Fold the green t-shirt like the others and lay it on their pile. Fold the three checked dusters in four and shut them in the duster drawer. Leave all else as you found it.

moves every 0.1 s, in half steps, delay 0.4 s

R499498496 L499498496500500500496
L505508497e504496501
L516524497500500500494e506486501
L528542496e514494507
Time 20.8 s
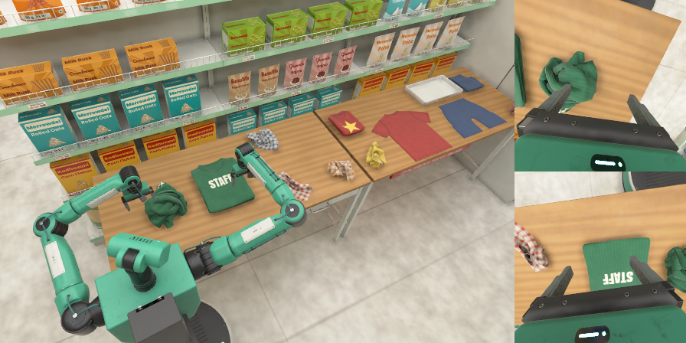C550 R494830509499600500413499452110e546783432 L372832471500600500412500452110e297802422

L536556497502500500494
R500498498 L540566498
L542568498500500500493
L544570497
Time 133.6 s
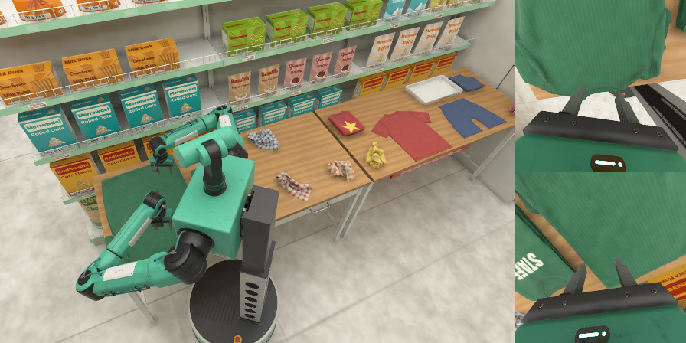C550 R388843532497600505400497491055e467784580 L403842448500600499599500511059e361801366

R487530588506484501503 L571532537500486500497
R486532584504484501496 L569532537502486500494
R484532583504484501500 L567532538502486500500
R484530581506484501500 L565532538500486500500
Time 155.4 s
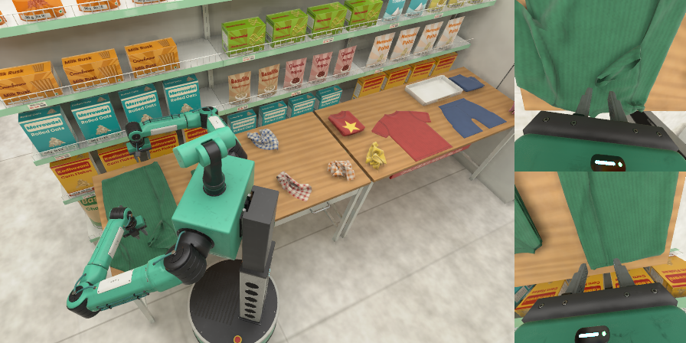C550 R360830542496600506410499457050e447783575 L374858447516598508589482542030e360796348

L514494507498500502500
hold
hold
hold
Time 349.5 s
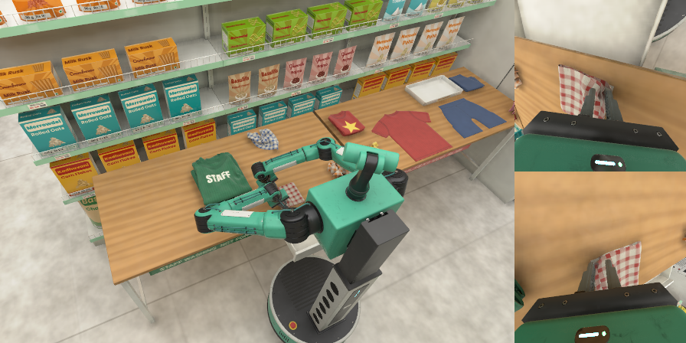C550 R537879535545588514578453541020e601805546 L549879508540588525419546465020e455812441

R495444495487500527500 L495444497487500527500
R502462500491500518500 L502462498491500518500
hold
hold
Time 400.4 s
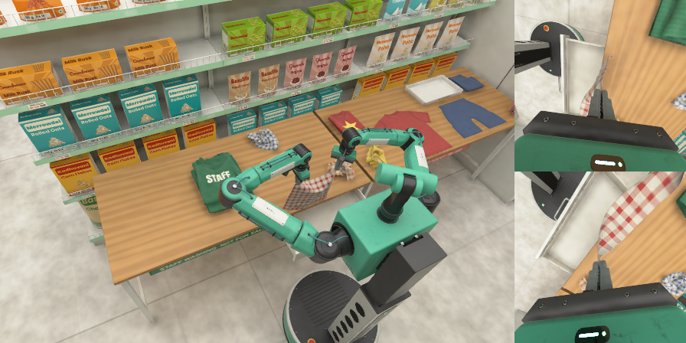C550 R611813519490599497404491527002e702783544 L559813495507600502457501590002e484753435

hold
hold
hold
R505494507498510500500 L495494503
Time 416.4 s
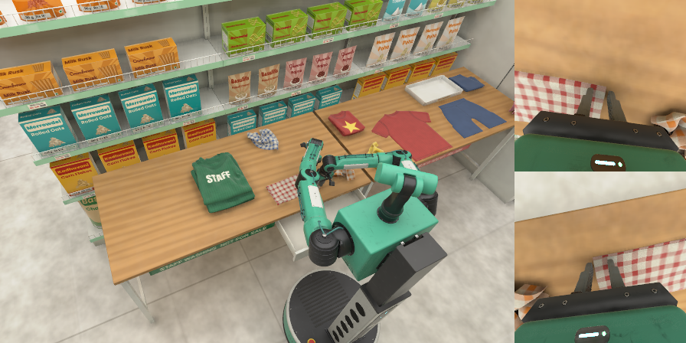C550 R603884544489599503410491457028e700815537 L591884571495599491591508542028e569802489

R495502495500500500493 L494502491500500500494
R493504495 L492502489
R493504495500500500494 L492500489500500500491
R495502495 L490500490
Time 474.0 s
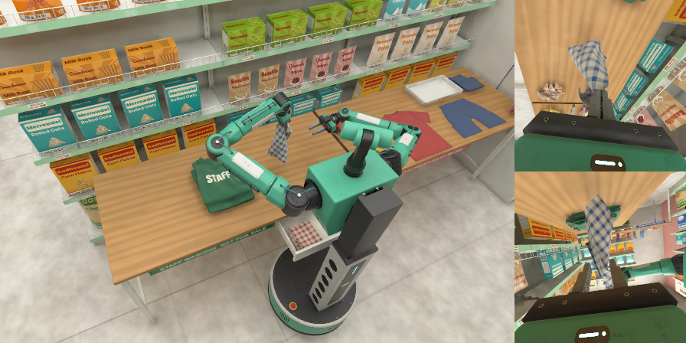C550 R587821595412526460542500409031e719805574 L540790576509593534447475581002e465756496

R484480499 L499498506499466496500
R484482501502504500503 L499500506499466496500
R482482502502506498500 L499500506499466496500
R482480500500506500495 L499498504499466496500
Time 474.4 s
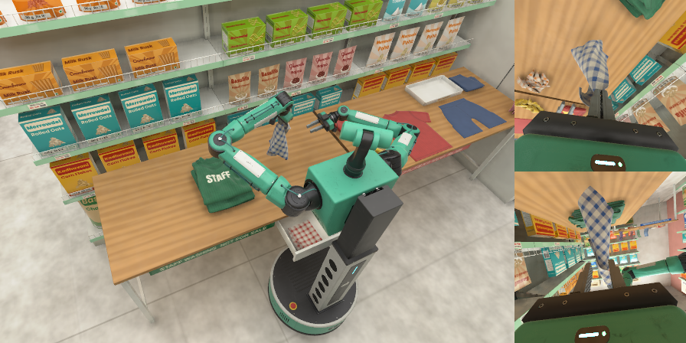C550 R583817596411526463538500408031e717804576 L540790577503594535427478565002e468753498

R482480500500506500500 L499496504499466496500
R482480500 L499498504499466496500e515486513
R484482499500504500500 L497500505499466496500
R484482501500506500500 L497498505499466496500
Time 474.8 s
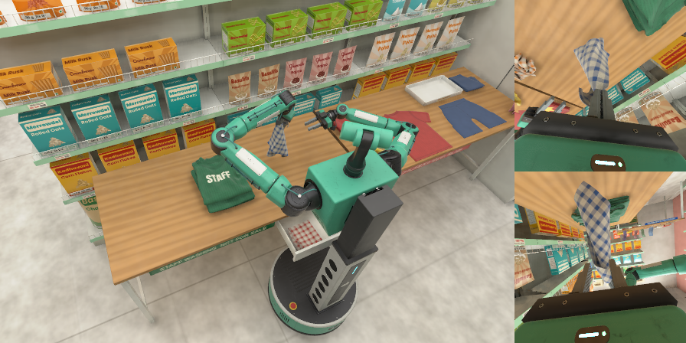C550 R579814596410527467535500406034e715803577 L539790579497594534413481544002e470751501

R484482499500506500500 L499498504499466496500
R484482499502504500500 L499498504500466498500
R484480499502504500503 L499498504499466496500
R482480500500506500500 L501498504499466496500
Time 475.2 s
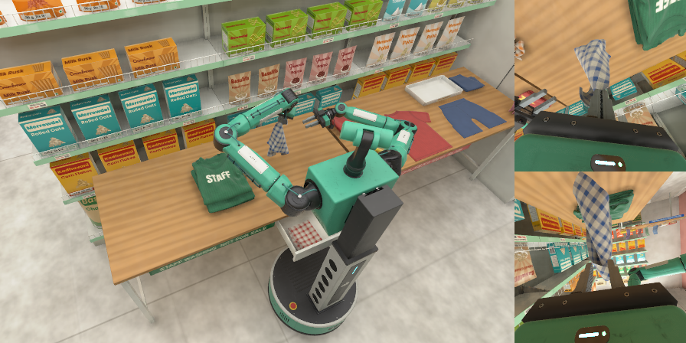C550 R576810597408526470531500405028e713802579 L539790581491594532404484521002e473748504

R482482500500506500496 L498498502499466496500
R484480501500506500495e486484513 L499498504499466496500e517490515
R484480501 L500498502499466496500
R482480500500504500500 L500498502499466496500
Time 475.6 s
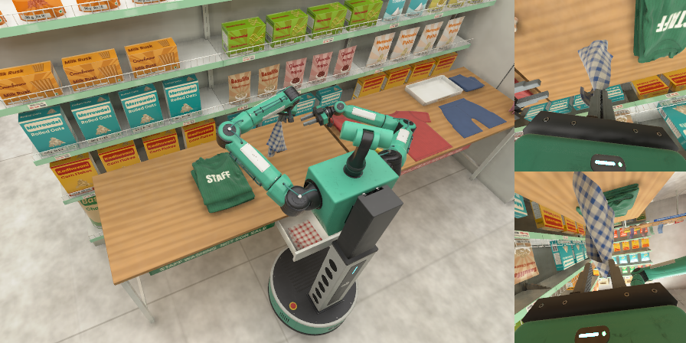C550 R572806598407527473528500404031e711800581 L539790582486595528401487496002e476747507

R482482500500506500500 L498500502499466496500
R482480500500506500500 L498500502497466496500
R484482501500506498500 L498498502499466496500
R484480501502506498503 L499498504500466498500
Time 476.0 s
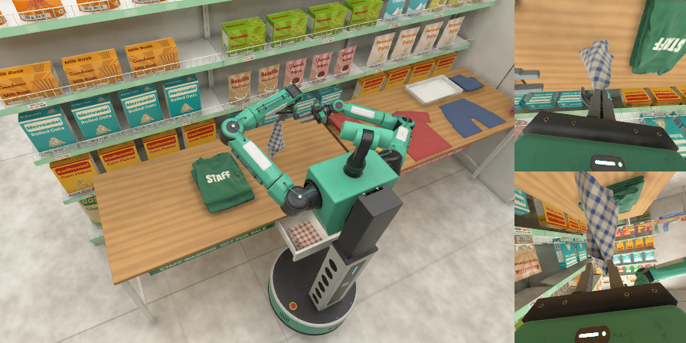C550 R569803598407527476525500403026e709797583 L539790584482596523405489471002e480745509

R484480499502504500500 L501498504500468498500
R482482500500504500500 L501498504499468496500
R482482502500506500500 L498500502499466496500e515496511
R484480501500506500495 L498500502499466496500e514496509
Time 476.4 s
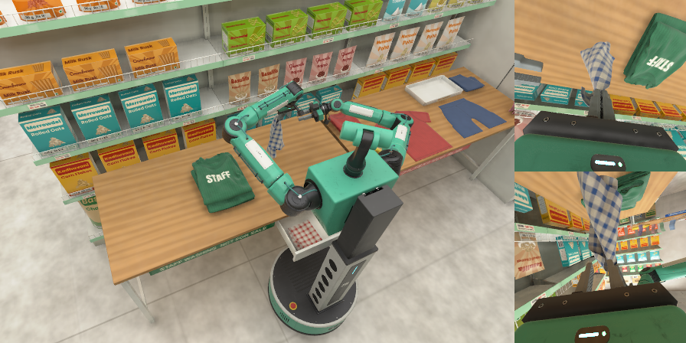C550 R565799599406527481520500402026e706794585 L539790585480596517415491448002e483745512

R485482497500504500500 L500498502499470496500e514500509
R487484496500504500500 L500498502499474496500e512502510
R489488498 L500498502500480498500
R494492499502502500500 L500498500500486500500
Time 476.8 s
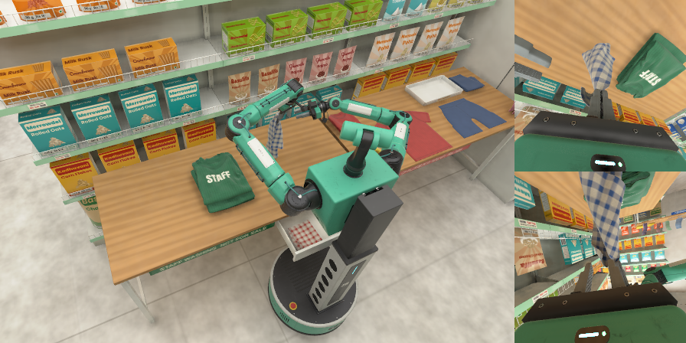C550 R562796600405527484517500401029e704791586 L539790586478597511428492431002e486744515

L500498498500492500500
R497496496
hold
hold
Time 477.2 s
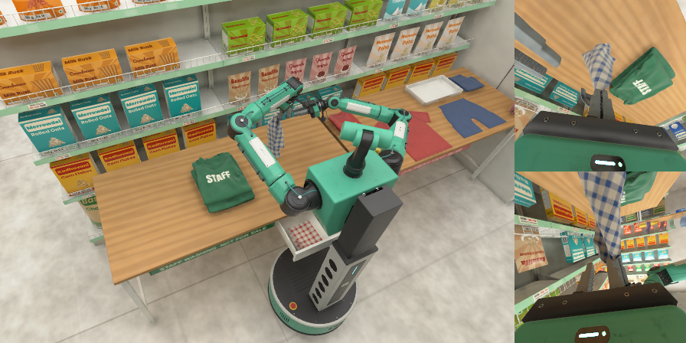C550 R559793600405527486514500401024e702788588 L540790588479598506444493417002e488744516

hold
hold
L497498496
hold
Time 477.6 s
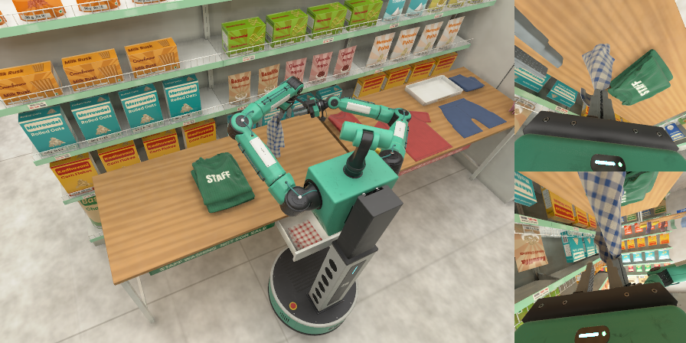C550 R559792600405527487514500401024e702788588 L540790588479598505446493416002e489744517

hold
hold
hold
hold
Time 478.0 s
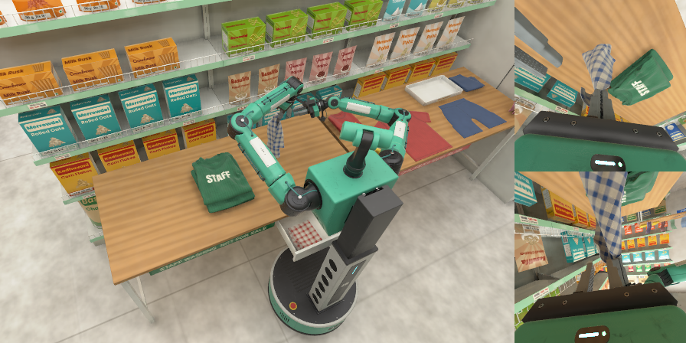C550 R559792600405527487514500401024e702788588 L540790588479598505446493416002e488744517

hold
hold
hold
hold
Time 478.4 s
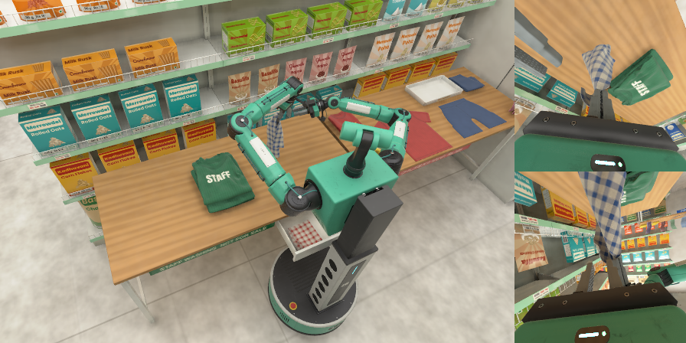C550 R559792600405527487514500401024e702788588 L540790588479598505446493416002e488744517

hold
hold
R489500496
R476504495e478496511
R464508493
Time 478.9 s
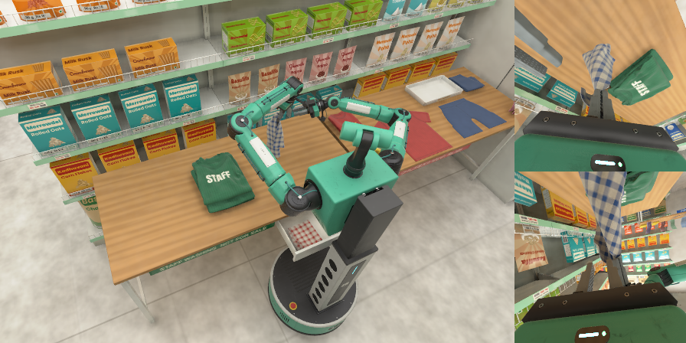C550 R559792600405527487514500401024e702788588 L540790588479598505446493416002e488744517

R458510494 L497498496
R456510493
R456510493
R455510491
R457512490
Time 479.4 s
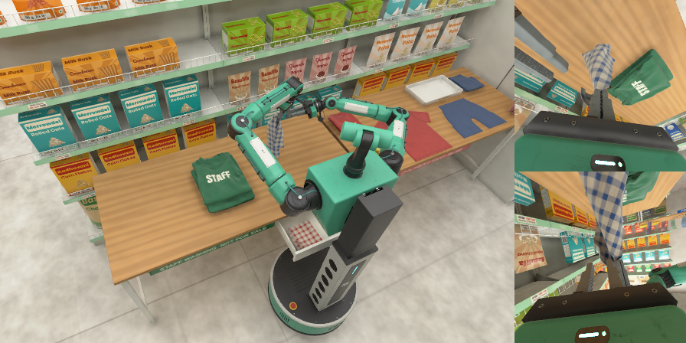C550 R554794600405527487514500401024e698787590 L540790588479598505446493416002e488744516

R460512492e459498510
R466510493
R474506493
R483506495
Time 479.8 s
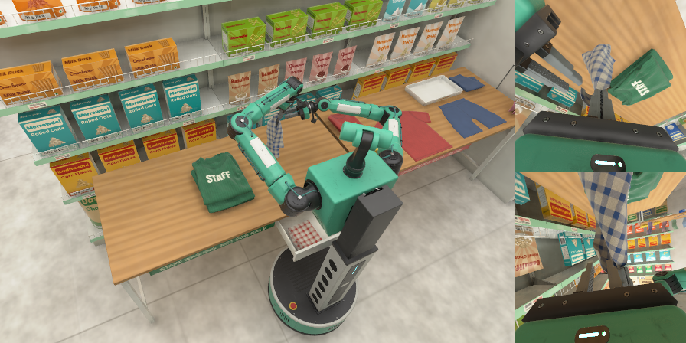C550 R546796599405527487514500401024e689787593 L539790588479598505446493416002e488744516

R491500496
R497498496
hold
R499496496500500500476
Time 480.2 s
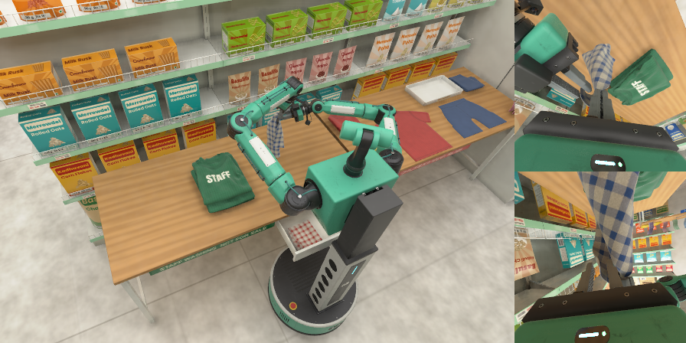C550 R538799598405527487514500401024e683787594 L539790588479598505446493416002e488743517

R499498496
hold
hold
hold
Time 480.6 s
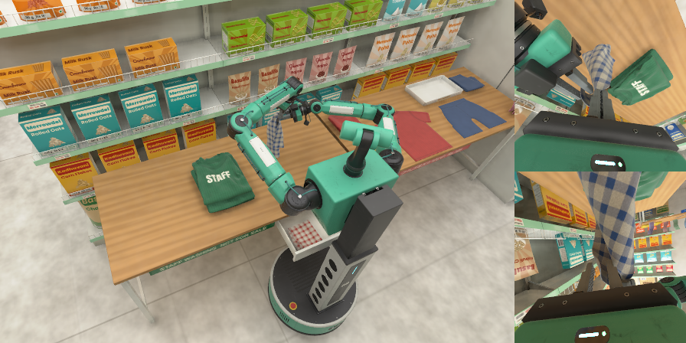C550 R536799598405527487514500401024e681787595 L539790588479598505446493416002e488743517

hold
hold
hold
L499498496500500500520
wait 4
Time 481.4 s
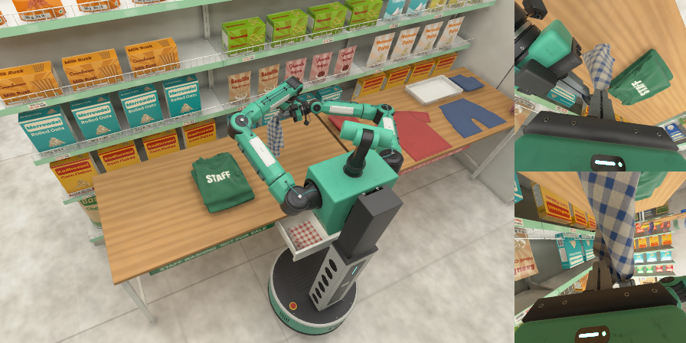C550 R536799598405527487514500401002e681787595 L539790588479598505446493416002e488743517

hold
L497492495502502500500
R500498498500500498500 L489482488502504498505
R504496497501498494500 L482478483503512495504
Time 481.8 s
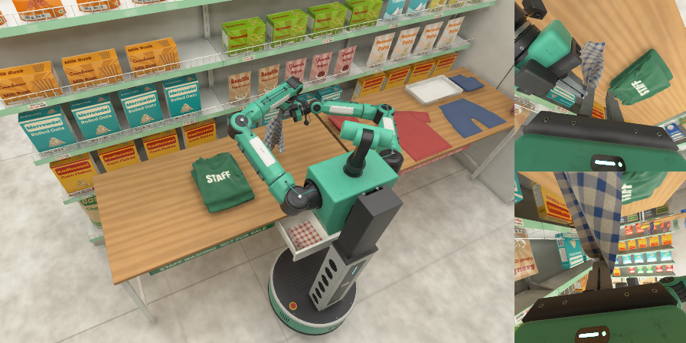C550 R536799598405527487514500401002e681787595 L539790588479598505446493416022e488743517

R508494498502498489500 L478482480504524491500
R515490501502496487500 L473488479506532489500
R521486502504496487500 L471490479505534487500
R525482503504496487500 L472492481505532487500
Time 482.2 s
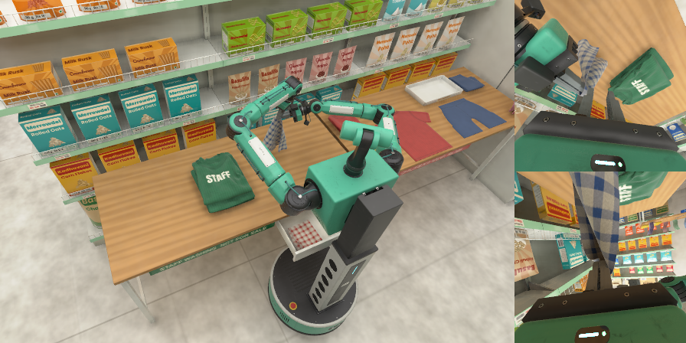C550 R536799598405528486514500401002e681786595 L538788586480598506444494418027e487743515

R527478505502496487500 L474494483505532487500
R530478506502496487500 L474496483506534489503
R530478506504496487500e508474498 L476496482508534488500e480520482
R527480505504494487500e504474499 L480496484508532488500
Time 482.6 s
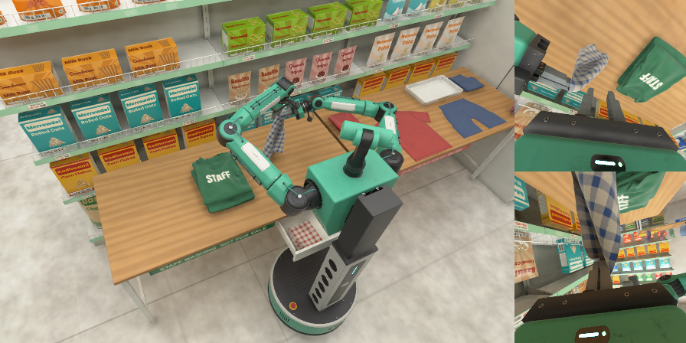C550 R540797599408537485517500401002e683783595 L532786583491599514426503433026e478745508

R523482502503494485500 L483496487510532488500
R518482500501496485500 L484500489513532491500
R515484501504496487500 L486504491515530495500
R515484503504496487500 L488504492520528496504
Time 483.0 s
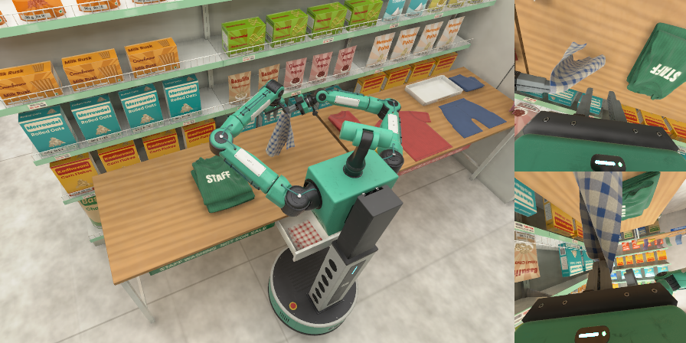C550 R546794601412545483519500402002e686777594 L527785580502598518414511451029e469751499

R515486501504494487500 L489506494522528498500
R514486499504494487500 L489512494520530498497
R514486499504496487500 L489514494520530496500
R513486502504496487500 L487518495520528496500
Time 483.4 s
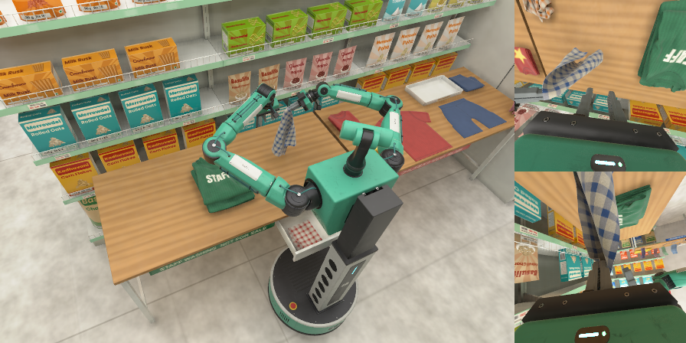C550 R550790602419555481523500403002e686772594 L524786578515595527405521477029e462756492

R513486502505494487500 L488518492522528498500
R512484500505494487500 L491520494522530498500
R512484500504496487500 L491522494520530496500
R512484500504496487500 L491524496520528496500
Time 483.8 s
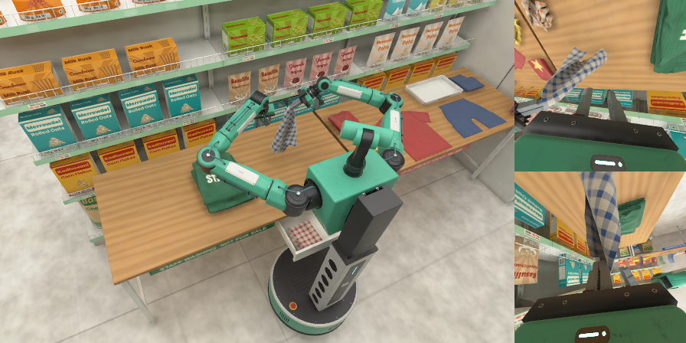C550 R553787603425563479526500404002e685768594 L521789577524590537403525501030e457763484

R512486500504494487500 L493526495520528498500
R513484502504494487500 L495528497522530498500
R511484502504494487500 L497530496522530496500
R510484500504496487500e483476497 L498530498520530496500
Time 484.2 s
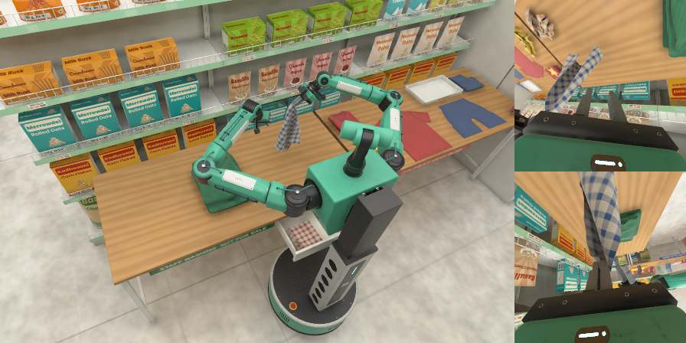C550 R555784603431569479529500404002e683763594 L519793576534584543406526524030e453771476

R510484498506496489500e485474495 L498528500520528496500e497534484
R512484498506496489500 L502530500522528496500
R512486500507496486500 L504530501523526491500
R512486498510496488500 L505534503524522487500
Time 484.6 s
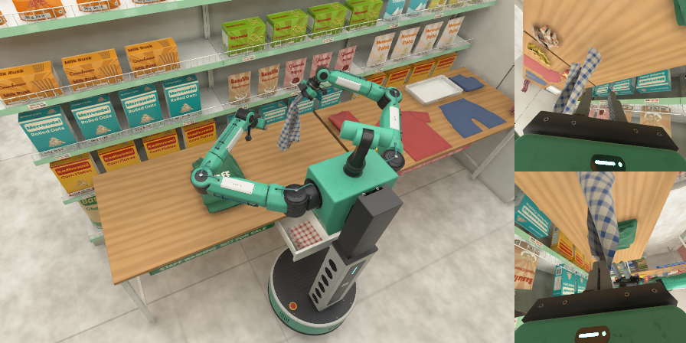C550 R558781604440577478534499406002e680759594 L517800576547575547416521550030e451780470

R512486498512496487500 L507540505524522485500
R514486497514496487500 L511544504524520485500
R516488497516496487500 L515548505525520483500
R515488495514496489500 L518554507525520483500
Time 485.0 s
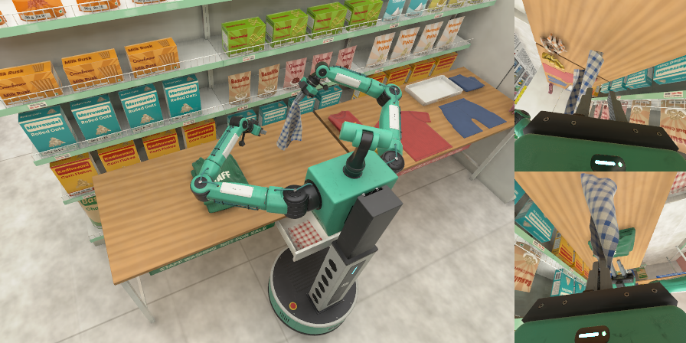C550 R560779604447583480536500407002e677754593 L517806577558566547427516567030e450788466

R515486495514496489500 L518558507525520483500
R513486495514496487500 L518556507523518483500e526570509
R511486496512498489500 L516552507522516485500e527562513
R511488496509498492500 L512542508518514488500
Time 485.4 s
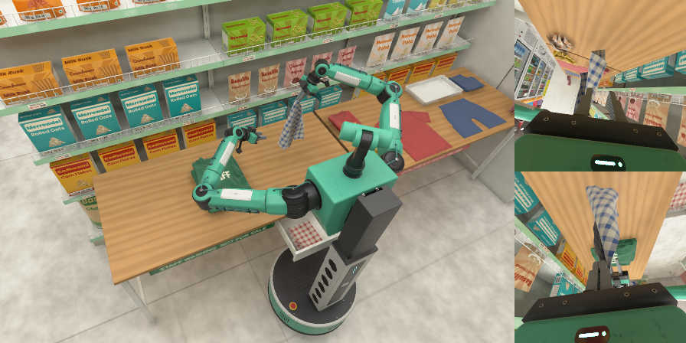C550 R563776604457589488539507408002e676749592 L519817578575547547442510581030e452801463

R509494496507498495500 L511530504513510491500
R507496496 L509516502507506495500
R504496497502500498500
hold
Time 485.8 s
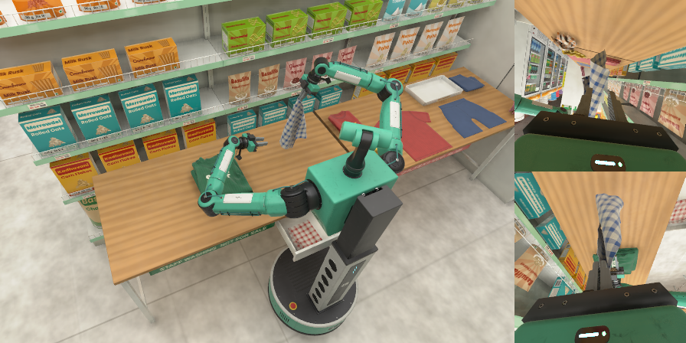C550 R565773603464593495542512410002e674744590 L522829580585530543454502589030e457816464

hold
hold
hold
hold
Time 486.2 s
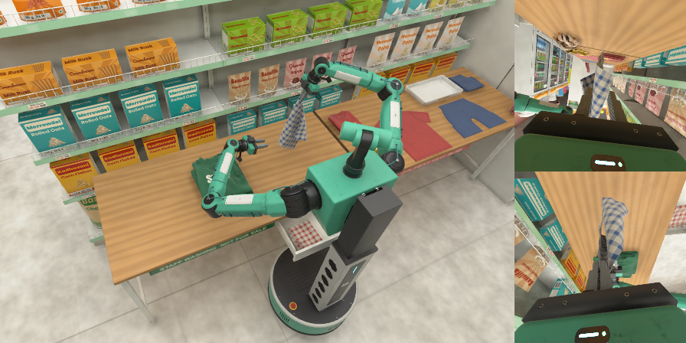C550 R566773603467594497543513410002e674742590 L523833581588525541458500591030e460822466

R504498499 L504498501
hold
hold
hold
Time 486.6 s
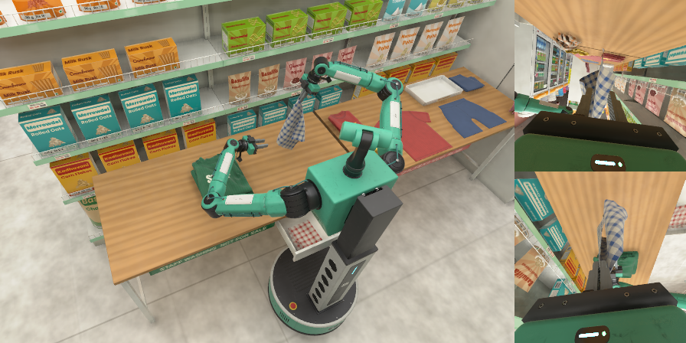C550 R566773603467594497543513410002e674742590 L523833581588525541458500591030e460822466

hold
hold
hold
hold
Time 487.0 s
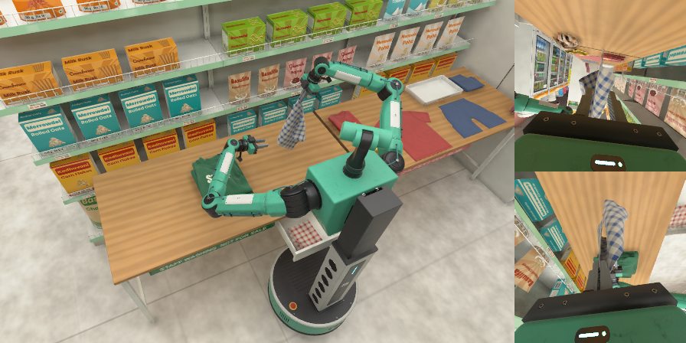C550 R566773603467594497543513410002e674742590 L524833581588526541458500591030e460822466

B495500500
B484500500
B471500500
R508492488502500502500 B459500499
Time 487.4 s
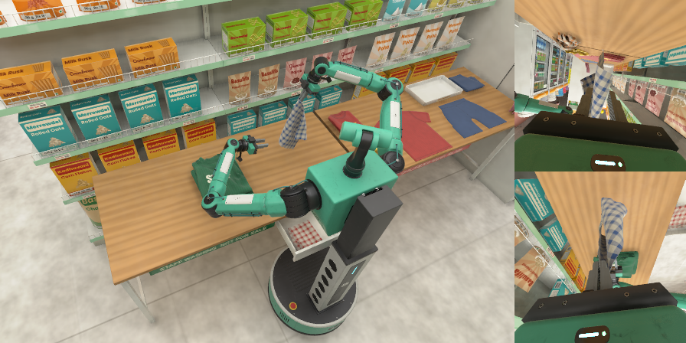C550 R566773603467594497543513410002e674742590 L524833581588525541458500591030e460822466

B449500499
B441500499
B438500499
B437500499
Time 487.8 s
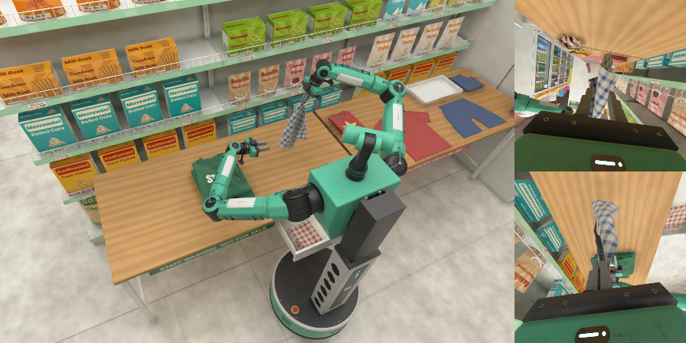C550 R568774598467594497543512410002e677742584 L526833576588525541458500591030e463822460

R500500500 B440500500
B446500500
B454500499
B465500499
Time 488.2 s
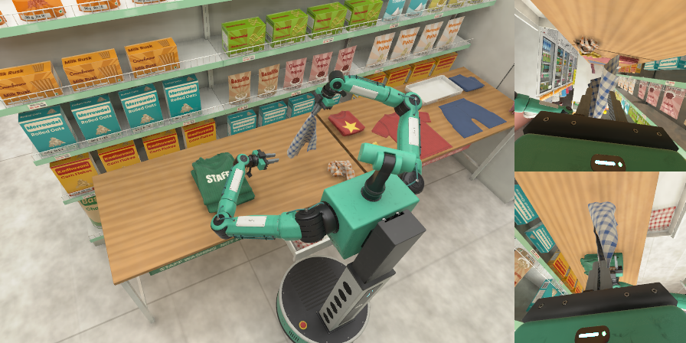C550 R580773575467594498542513410002e688742562 L537833554588526540458500591030e474822439

B477500500
hold
hold
hold
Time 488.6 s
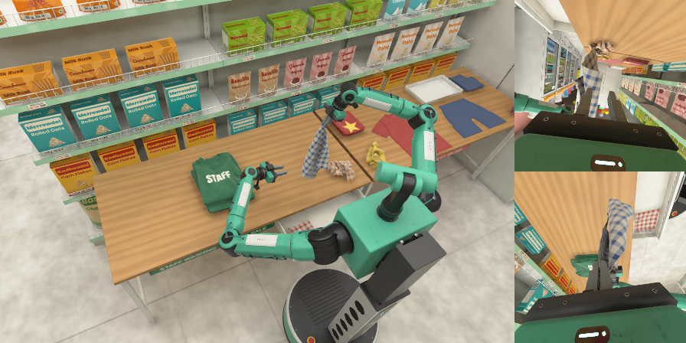C550 R591773552467594498542513410002e698742541 L548832531588525540458500591030e484822418

hold
hold
hold
hold
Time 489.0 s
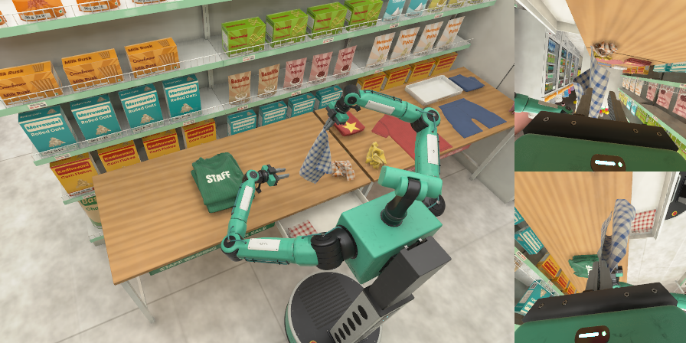C550 R592773550467594498542513410002e700742535 L550833528588525540458500591030e486822413

hold
hold
hold
hold
